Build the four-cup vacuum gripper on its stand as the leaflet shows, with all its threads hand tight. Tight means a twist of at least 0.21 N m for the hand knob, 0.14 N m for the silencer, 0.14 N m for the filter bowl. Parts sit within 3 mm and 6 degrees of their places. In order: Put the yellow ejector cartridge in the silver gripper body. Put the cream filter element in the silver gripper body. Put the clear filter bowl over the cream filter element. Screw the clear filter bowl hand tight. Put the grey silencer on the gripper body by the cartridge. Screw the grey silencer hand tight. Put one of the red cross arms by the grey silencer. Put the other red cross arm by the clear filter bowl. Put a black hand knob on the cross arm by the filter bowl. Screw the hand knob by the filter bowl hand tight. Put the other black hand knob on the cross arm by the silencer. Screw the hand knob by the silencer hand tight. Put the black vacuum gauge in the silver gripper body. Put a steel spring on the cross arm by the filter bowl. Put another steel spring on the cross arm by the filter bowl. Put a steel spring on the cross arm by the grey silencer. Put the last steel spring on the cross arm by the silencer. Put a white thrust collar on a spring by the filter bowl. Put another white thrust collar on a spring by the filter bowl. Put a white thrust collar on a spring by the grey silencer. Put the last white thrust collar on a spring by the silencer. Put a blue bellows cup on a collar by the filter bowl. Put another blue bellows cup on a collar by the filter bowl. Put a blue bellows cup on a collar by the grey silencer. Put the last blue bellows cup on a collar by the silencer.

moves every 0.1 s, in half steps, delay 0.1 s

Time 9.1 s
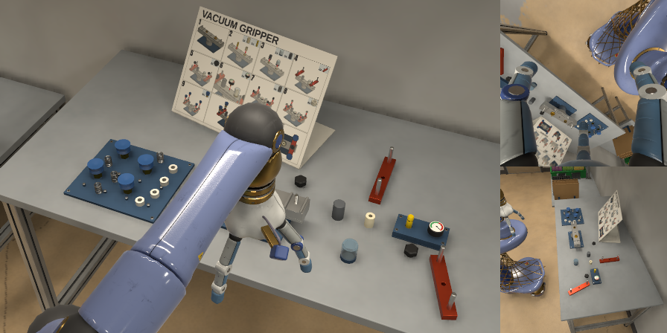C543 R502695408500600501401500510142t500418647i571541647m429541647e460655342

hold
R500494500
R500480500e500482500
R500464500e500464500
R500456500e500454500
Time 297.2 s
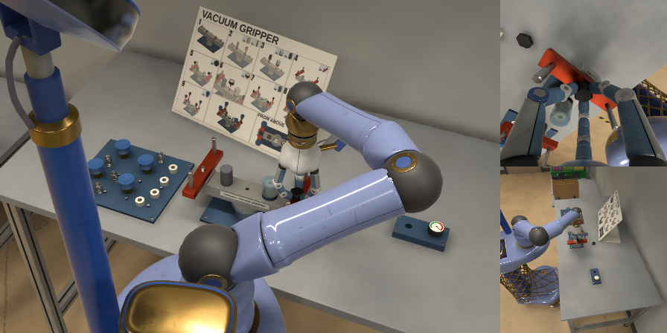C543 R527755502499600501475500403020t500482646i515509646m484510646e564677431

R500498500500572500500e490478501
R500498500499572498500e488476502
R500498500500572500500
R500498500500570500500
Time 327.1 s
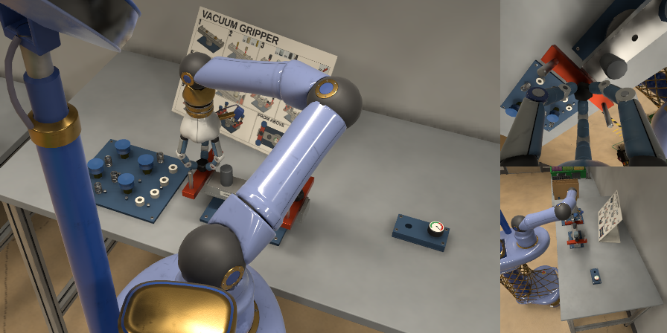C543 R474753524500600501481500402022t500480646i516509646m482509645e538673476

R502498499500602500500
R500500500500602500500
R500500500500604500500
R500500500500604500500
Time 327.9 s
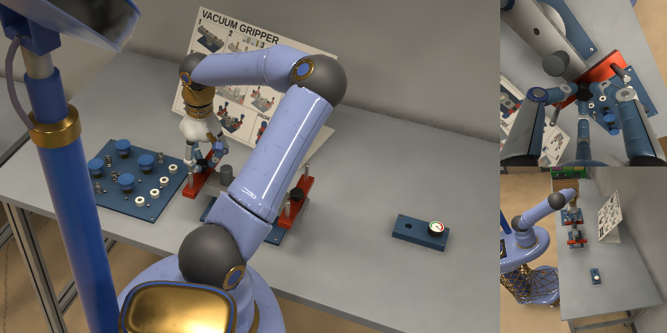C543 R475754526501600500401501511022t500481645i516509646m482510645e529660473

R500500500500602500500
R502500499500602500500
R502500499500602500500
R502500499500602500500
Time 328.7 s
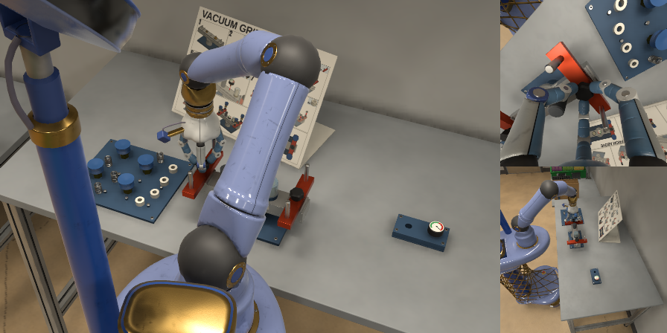C543 R477754525501600499504501600022t500481645i517509646m483510645e518649469

R502500499500602500500e502500499
R502500499500602500500e500500500
R502498499500600500500e499498498
R501498498499592498500e498498499
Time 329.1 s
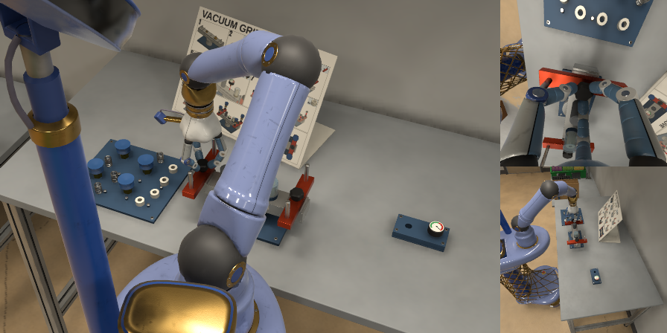C543 R477754525500600499570501571022t500481645i517509646m483509645e518649469

R501500498499580498500t500512495i485494493m512492494e504502501
R501498498500558500500e506502500
R501498498500534500500
R501498498500516500500
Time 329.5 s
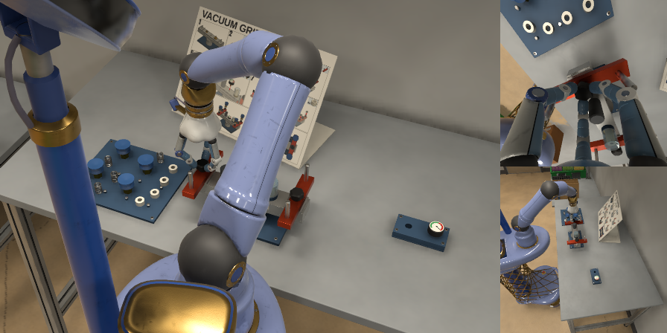C543 R476754524500600499598500521022t500480645i517509646m483509645e519649470

hold
hold
R500498500500500500500
hold
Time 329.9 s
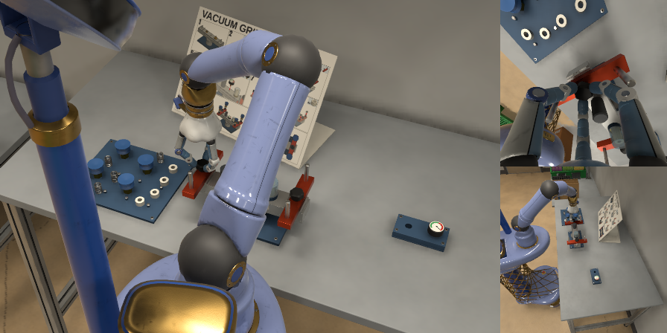C543 R476754524500600499599501513022t500481646i517509646m483509645e518649469

hold
hold
R500500500500500500500
hold
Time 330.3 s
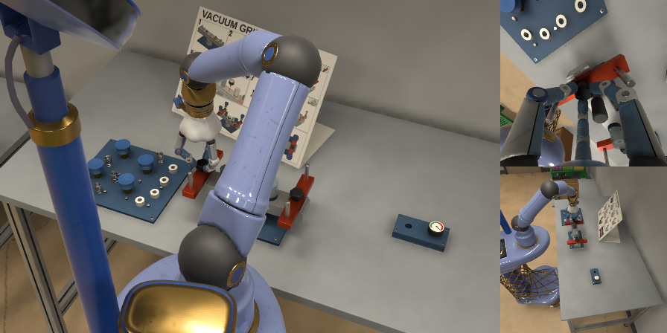C543 R476754524500600499599501513022t500481645i516509646m482509645e518649470

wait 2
Rt500511495i487492494m513493494
Rt500505498i494496498m506497498
Rt500499500i500501500m500499500
Ri501501500m499500500
Rt500499500m499501500
Rt500499500i501501500m499501500
hold
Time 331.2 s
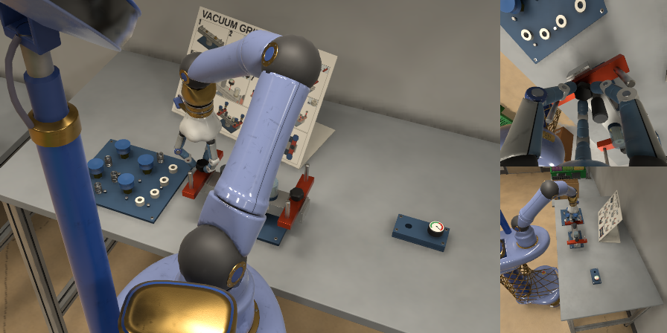C543 R476754524500600499599501513027t500478646i518511646m480510646e518649470

Ri501500499
hold
R502494499
R502486499500498500500i501501501
R501484498500490500500t500499500i502501501m500501500
R500488500500482500500
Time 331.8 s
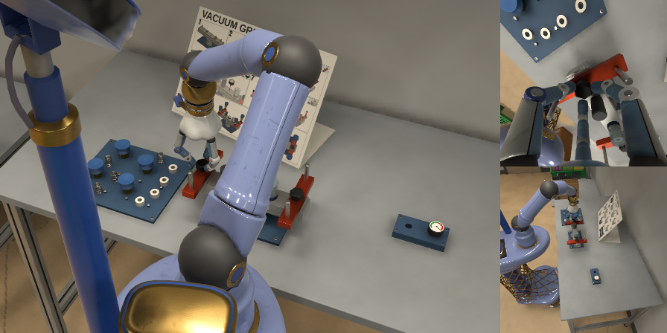C543 R476752524500600499599501515028t500478646i519511646m480510646e518649469

R500494500500462500500t500499500i501501500m499501500
R500498500500438500500t500499500i501501500m499501500
R500498500500414500500
R502500499500400500500
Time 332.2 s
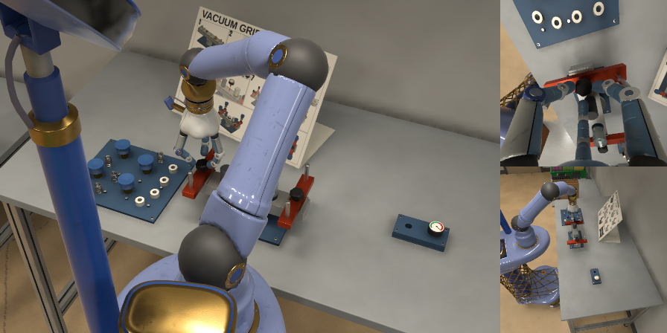C543 R477751524500600499588500548031t500477646i520512646m479511646e521650469

R502500499500394500500t500499500
R500502500500392500500
R500502500500390500500
R500500500500390500500
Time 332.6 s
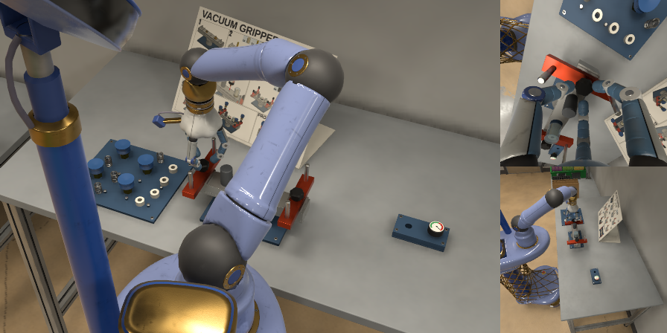C543 R477751525500600500528500596032t500476646i521512646m479512646e528657471

R500500500500392500500
R500500500500390500500
R500500500500390500500
R500500500500390500500e522540512
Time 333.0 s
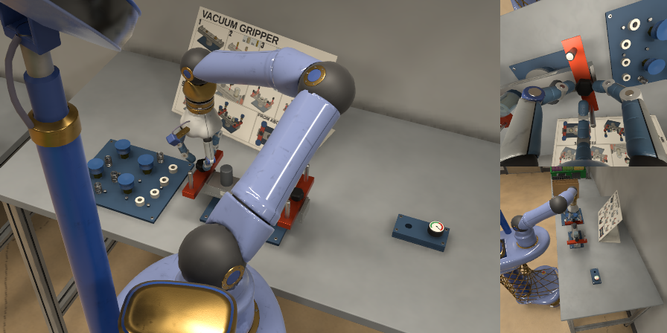C543 R476751526500600500450500587032t500476646i521512646m479512646e534664473

R500500500500392500500e521540513
R500500500502390499500e516536512
R498498501502390499500e514534511
R500498500499392498500e511534509
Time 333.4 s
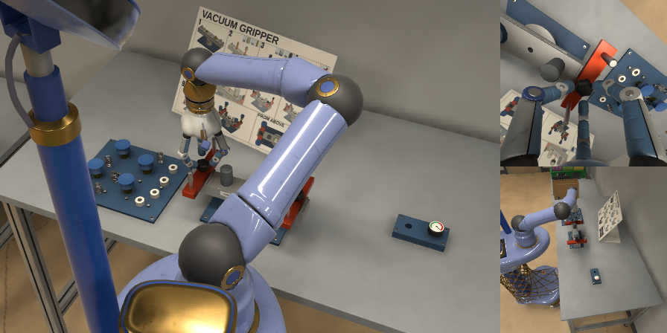C543 R475751526500600501403500524032t500476646i521512646m479512646e539672475

R500500500499390498500e509532510
R500500500500388500500e504516505
R500500500500390500500e501502502
R500500500500392500500
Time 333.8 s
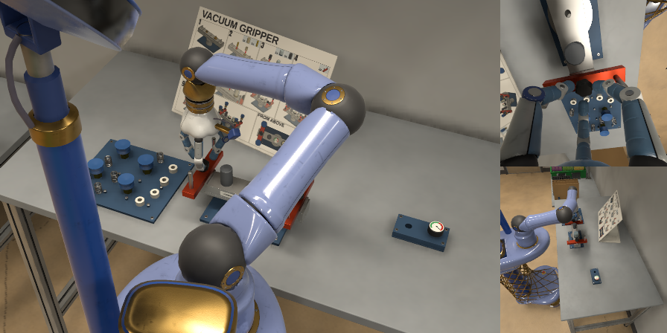C543 R474751526500600500415500447032t500476646i521512646m479512646e541678477

R500500500500392500500e500500500
R500500500500390500500
R498498499502390499500e499496498
R498500499500390500500e499494498
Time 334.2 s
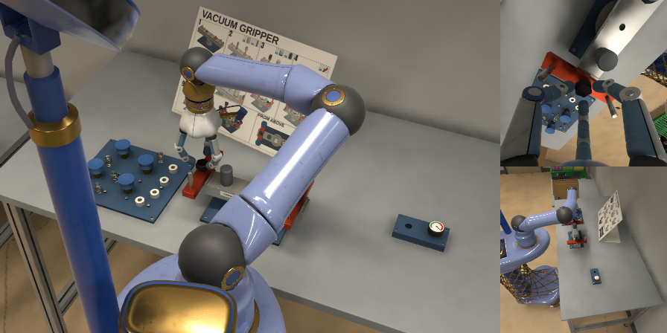C543 R474751524499600500479500402032t500476646i521512646m479512646e541679477

R499500498500396500500
R500500500500410500500
R500502500500430500500
R500506500500454500500
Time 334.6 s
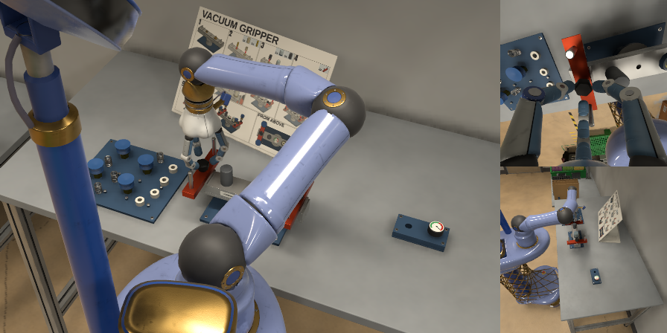C543 R475751523499600500548500412032t500476646i521512646m479512646e541680477

R500510500500474500500
R500514500e500500500
R499512498e498494499
R499506498e499494498
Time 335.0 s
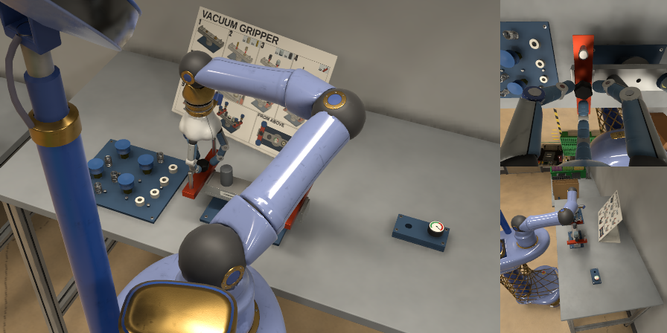C543 R475753523500600500562500422032t500476646i521512646m479512646e541682478

hold
Rt500499500
Rt500503500i496498500m504498500
hold
Ri496498500
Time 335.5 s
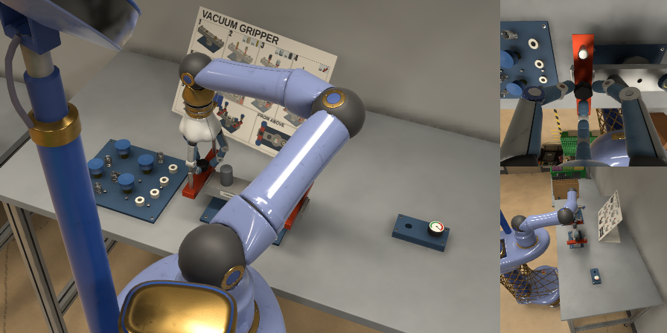C543 R475754523500600500562500421029t500477646i519511646m480511646e541681478

Rt500503500i496498500m504498500
Rt500504500i501500500m504498500
Rt500500501i498499499m501500499
Rt500504498i493496496m506497496
Rt500506497i489493495m509495495
hold
Ri491495496
hold
Rm507495497
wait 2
R500498500500510500500
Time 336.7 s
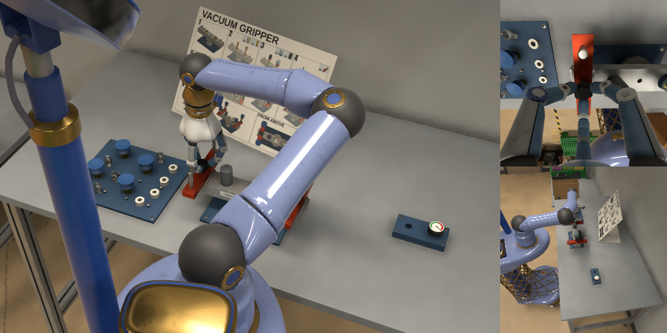C543 R475754523500600500562500421023t500479646i517509646m484509646e541681478

R501500502500524500500
R501500502500546500500
R501500502500568500500
R501500502500586500500t500507497i490495495m509494495
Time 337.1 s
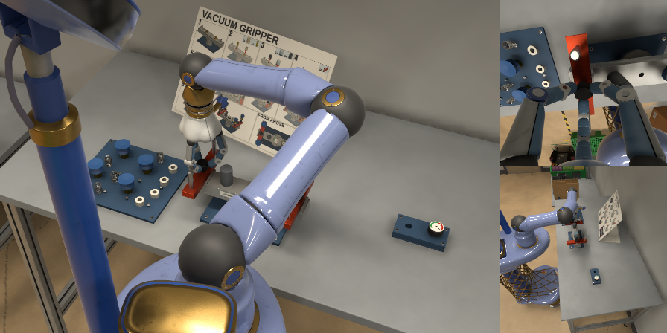C543 R475754523499600500547500412023t500480646i517510646m484509646e540680478

R500500500500596500500t500508496i488494494m511493494
R501500502500602500500t500509496i487493494m512492494e491474492
R502500501500602500500e489474493
R502498501500602500500e487472491
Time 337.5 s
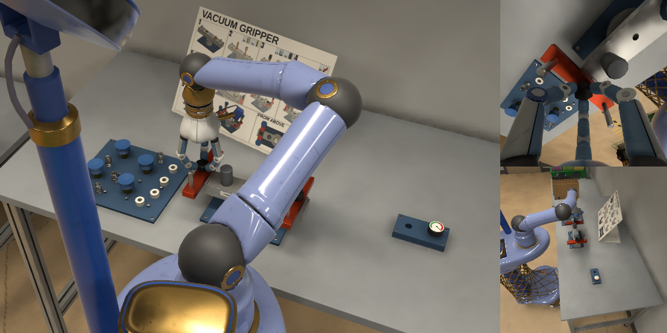C543 R474754524499600500482500402022t500480645i516510646m484509646e538674476

R502500501500602500500i488492494e485468492
R502500501500602500500e483468493
R502498501499602498500e481466491
R502500499499604498500
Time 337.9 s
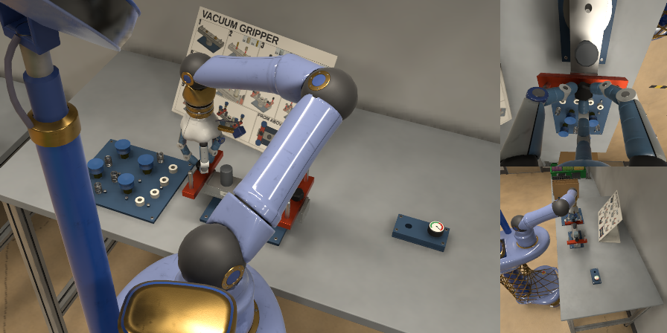C543 R474754525499600501420500440022t500481645i516510646m483509646e535668475

R502500499500602500500m513492493
R502500499500602500500
R502500499500602500500
R502500499500602500500
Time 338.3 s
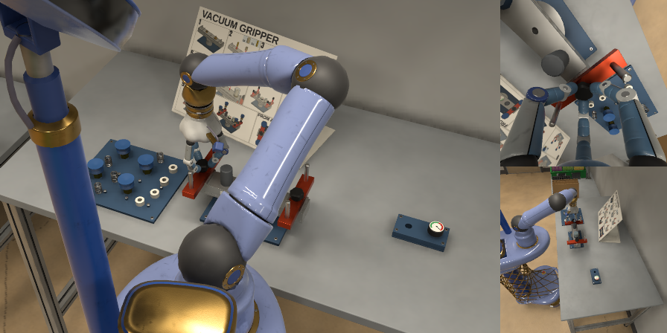C543 R475754526500600501401500511022t500481645i516510646m484510646e530661473

R504500499500602500500
R504500499500602500500
R503500497500602500500
R503500497500602500500
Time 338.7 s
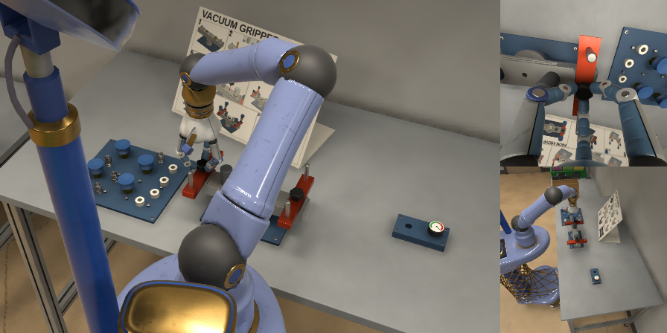C543 R476754526500600501434500576022t500481645i517510646m484510646e524654471

R502500499498602501500
R502500499498602501500e480486498
R501500498499602498500e491494498
R501500498499602498500e498498499
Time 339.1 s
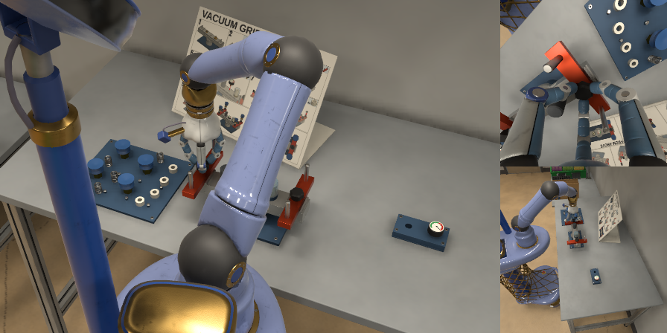C543 R477754526500600500504500600022t500480645i517510646m484509646e519650470

R501500498500602500500e499498498
R501500498500602500500i486494493m511492494e504500499
R501500498500600500500e498498499
R499500498500590500500e499498498
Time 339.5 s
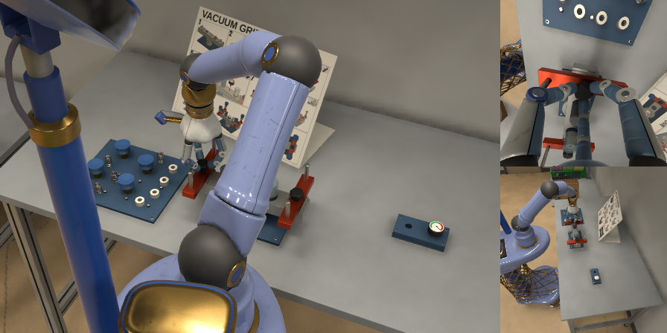C543 R477754525500600499571500570022t500480646i517509646m484509646e518649470

R499500498500578500500e502502499
R499500498500556500500e509506502
R499500498500536500500
R499500498500518500500t500507497i489495495m510495495
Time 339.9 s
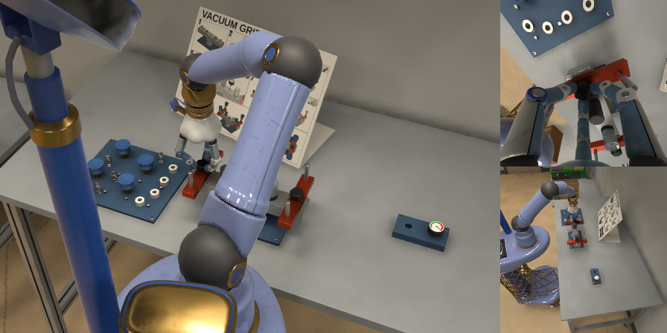C543 R476754524500600499598500522022t500480646i516510646m484509646e519650470

Rt500506498i490496496m508496496
hold
Rt500507497i489494495m510494495
Rt500506498i491495496m508495497
Rt500502499i497498499m503498499
Rt500499500i500501500m499500500
Rt500498500i501501500m499501500
Rt500498500i501501500m498501500
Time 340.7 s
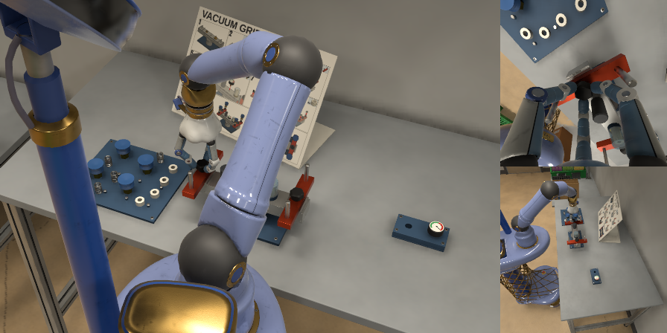C543 R476754524500600499599500514025t500479646i518511647m483510646e519649470

Rt500498500i501501500
Rt500499500
hold
R500498500
R500490500
R501484502500498500500
R502484501500488500500i501500500m499501500
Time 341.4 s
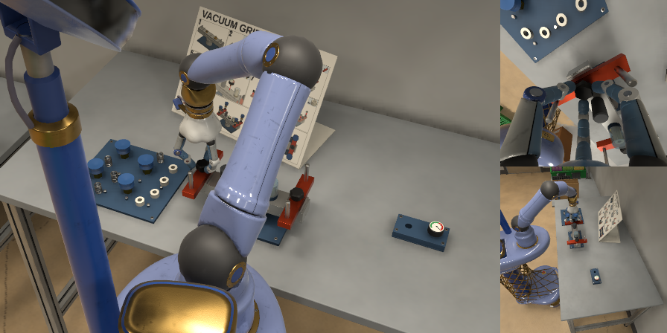C543 R476753523500600499599500514028t500477646i519512647m482511646e519649469

R502490499500474500500m498501500
R500494500500452500500t500499500
R498498501500428500500i501500500
R500500500500410500500t500499501
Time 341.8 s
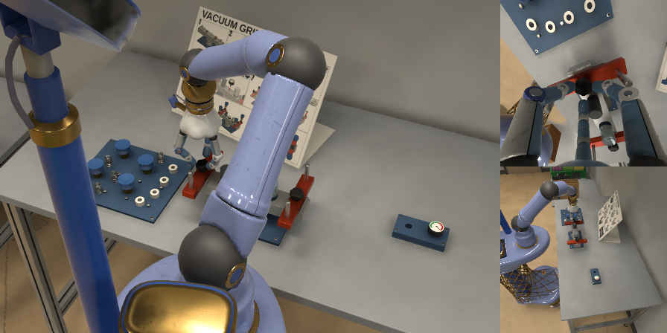C543 R477751524500600500594500533030t500477646i520512647m480511646e520650469

R500500500500398500500m499501501
R502500499500392500500
R502500499500390500500m499501500
R500502500500390500500
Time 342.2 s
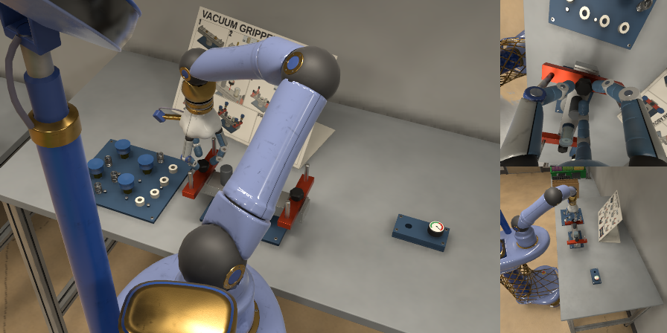C543 R477751525500600500549500587032t500476647i521512647m479512647e527656471

R500502500499390498500
R500500500499392498500
R500498500500390500500e527542513
R500500500500390500500
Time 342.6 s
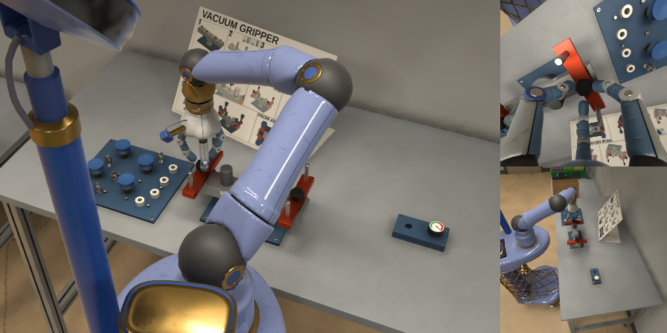C543 R477751526501600500471500596032t500476647i521512647m479512646e533663473

R502500499500390500500
R500500500500390500500
R500500500499390498500e516538512
R500500500499392498500
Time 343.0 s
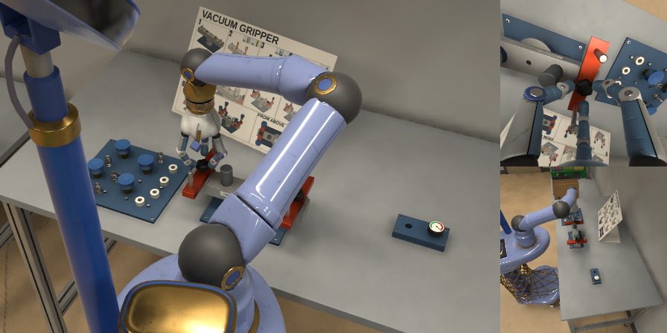C543 R476751526500600501411500545032t500476647i521512647m479513646e538671475

R498500501500390500500
R498500501500388500500
R500500500500390500500e501506502
R501500502500390500500
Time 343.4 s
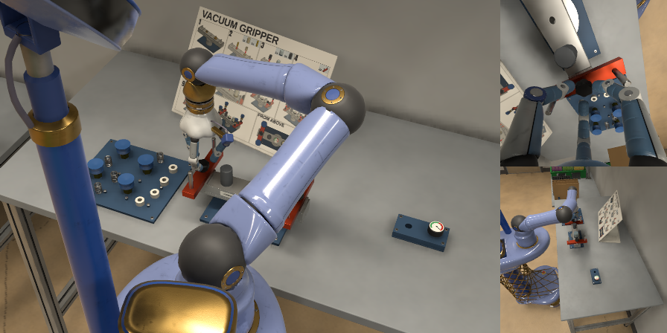C543 R474751526500600501406500467032t500476647i521512647m479513646e541678477

R500498500500390500500e498494499
R498500501502390499500e498498501
R498500499502392499500e501506502
R500500500500392500500e500500500
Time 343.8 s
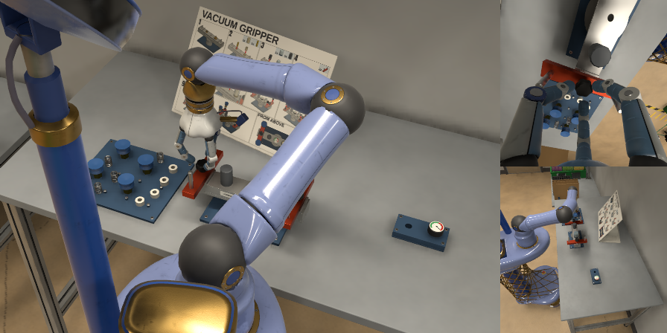C543 R474751525499600500459500409032t500476647i521512647m479513646e540678477

R502498499500392500500
R499498498500400500500
R499500498500416500500
R500504500500438500500
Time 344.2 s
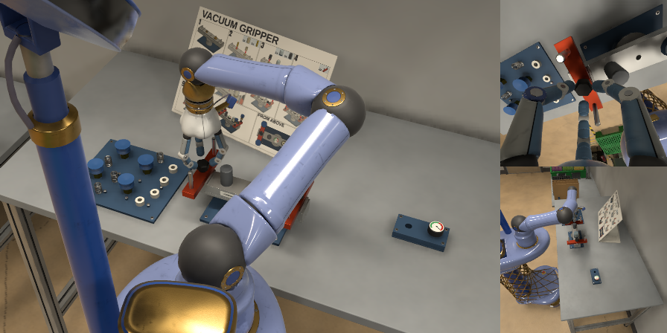C543 R474751524499600500533500406032t500476647i521512647m479513646e541680477

R502508499500462500500
R500512500500482500500
R500514500e498496501
R500510500e498492499
